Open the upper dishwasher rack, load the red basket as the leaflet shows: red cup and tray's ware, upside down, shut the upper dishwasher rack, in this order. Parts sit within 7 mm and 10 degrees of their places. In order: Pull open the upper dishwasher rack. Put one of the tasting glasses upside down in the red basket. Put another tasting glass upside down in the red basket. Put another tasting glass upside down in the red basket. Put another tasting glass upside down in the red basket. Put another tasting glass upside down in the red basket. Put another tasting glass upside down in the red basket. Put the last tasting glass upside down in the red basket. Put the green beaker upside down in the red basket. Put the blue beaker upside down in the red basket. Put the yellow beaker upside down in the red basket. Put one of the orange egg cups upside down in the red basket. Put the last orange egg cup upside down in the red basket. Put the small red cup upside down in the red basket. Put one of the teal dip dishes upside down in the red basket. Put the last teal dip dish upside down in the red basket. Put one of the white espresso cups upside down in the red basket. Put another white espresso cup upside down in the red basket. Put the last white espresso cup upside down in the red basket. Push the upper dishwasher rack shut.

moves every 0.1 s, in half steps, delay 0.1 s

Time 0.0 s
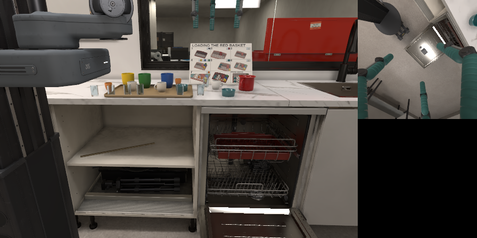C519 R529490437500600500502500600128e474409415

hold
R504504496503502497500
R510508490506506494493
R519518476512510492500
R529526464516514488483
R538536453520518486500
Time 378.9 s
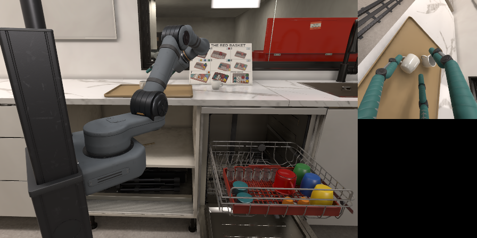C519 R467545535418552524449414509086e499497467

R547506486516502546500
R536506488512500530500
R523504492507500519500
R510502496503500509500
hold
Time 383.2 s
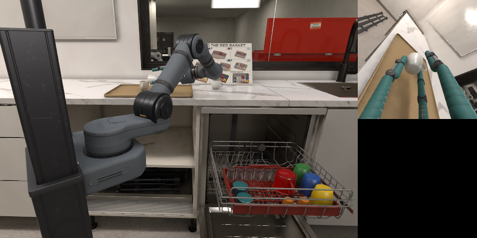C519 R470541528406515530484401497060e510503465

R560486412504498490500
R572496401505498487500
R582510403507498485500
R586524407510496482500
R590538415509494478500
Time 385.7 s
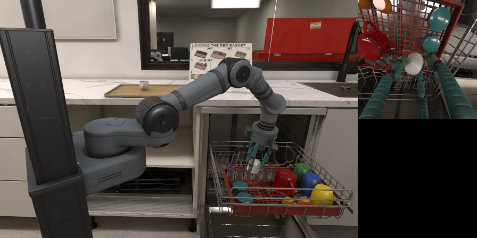C519 R584630458496599516439511422060e544523424

R523528503496486476500
R511512503
R503504503499498496500
hold
hold
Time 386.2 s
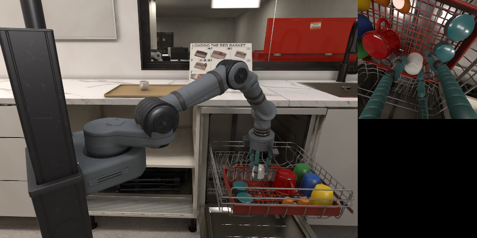C519 R589636459510599514448517416060e543524426

hold
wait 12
R500506500
R501514501501500501500
R503528503
R501538501
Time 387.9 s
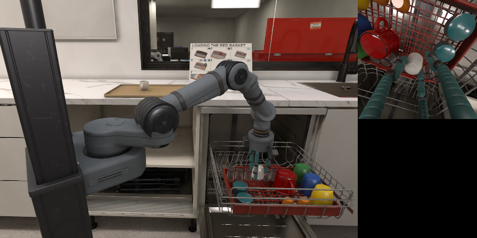C519 R589638459509599514448517416060e543526427

R501544501
R503542500
R503534500
R500526500
R499516501
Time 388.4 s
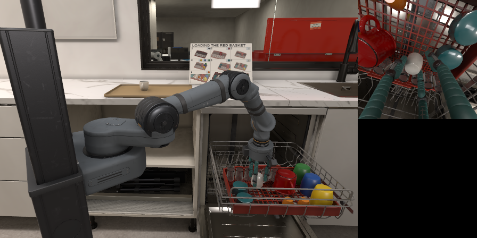C519 R589649459509599514448517416060e546534428

R500506500
R500502500
hold
hold
hold
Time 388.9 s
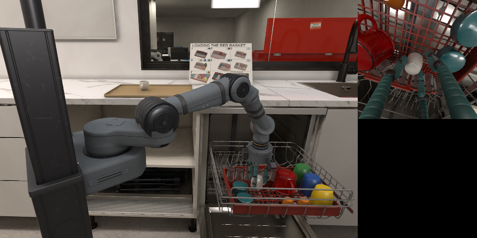C519 R589651459509599514448517416060e546536428

R500498500501500501514
R500500500501500501509
R500500500500500500500
hold
hold
hold
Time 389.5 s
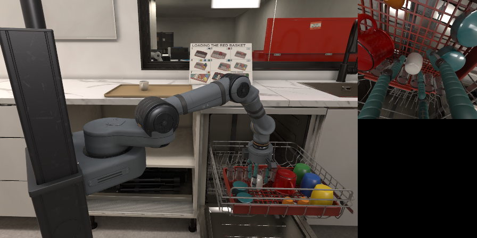C519 R589651459509599515448517416069e546536428

R499496499
R499490499
R499476499
R497462497
R490444496500498500500e482458484
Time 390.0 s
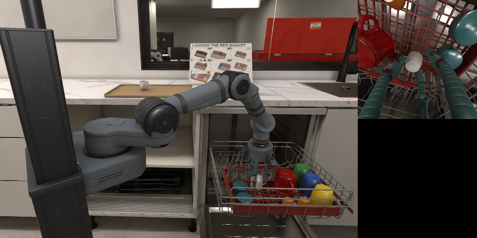C519 R589647459509598515448517416069e545534428

R483428497500494497500
R476410501502490496500
R470398506502486493500
R467390512502480490500
R466382516502474487500
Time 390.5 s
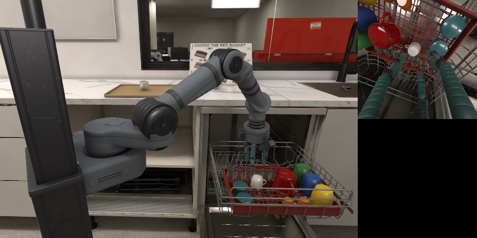C519 R583624460513598517457521412069e537516423

R467380526502470484500
R467382535503464480505
R469384543502460476500
R472384549499456473500
R472386560498452469500
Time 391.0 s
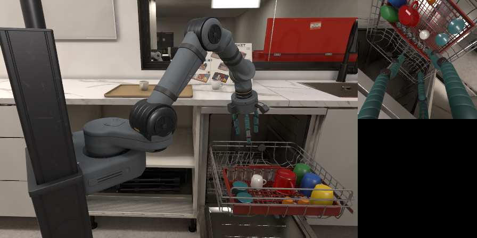C519 R574591468526593526492529405074e518495416

R471390569495448463505
R474396574494446459500
R475402581491446453500
R475410590487444449500
R475414596484444443506
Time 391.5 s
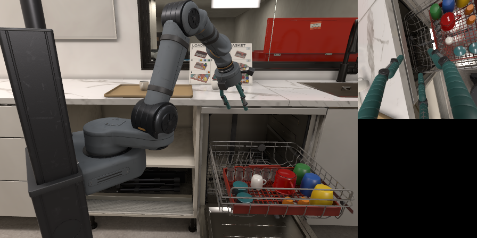C519 R567563488544581538548514414079e501485414

R475422601480446439500
R472430607478446436507
R473442614473450431500
R471454618471454429500e487524565
R469464621468458426500
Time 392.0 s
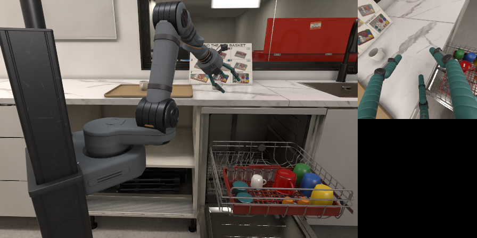C519 R559544517564558551577459451089e493483423

R467474619467464424500
R464486625465470426500
R463500624464474427500
R466508609466480433500
R471512591473486443500
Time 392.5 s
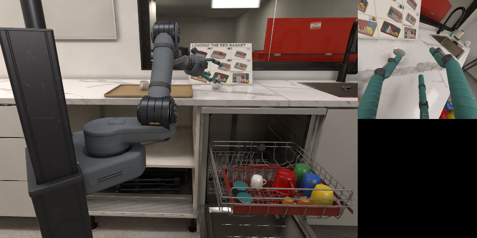C519 R548540549576528559538408495089e488494449

R480514563481492460500
R489512538488496476500
R498506516496500487500
R501502504499500496500
hold
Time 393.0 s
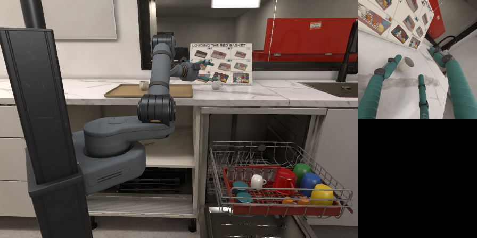C519 R544542562579514560511401508089e485504465

R501502499
hold
hold
hold
R501502499
hold
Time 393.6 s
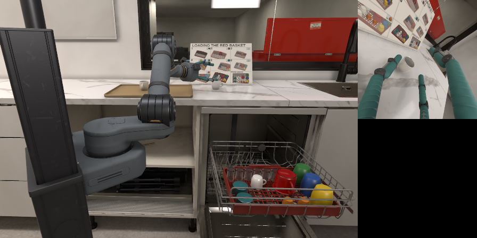C519 R544542562579514560511401509089e485504465

hold
hold
R504504504
R508510509500500500494
R517518515
R525524520501500499492
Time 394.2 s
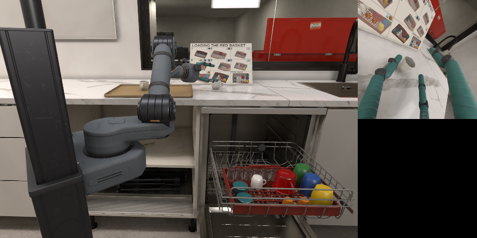C519 R546544563578514560511401509085e485505466

R531528523
R530530526500500500500
R523526522
R518520516
R511512509
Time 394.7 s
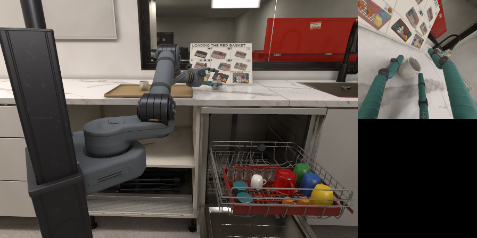C519 R553551569579514560511401508079e489512473

R507506504500500500460
R503502503500500500460
R501502501500500500460
R500500500500500500460
R500500500500500500460
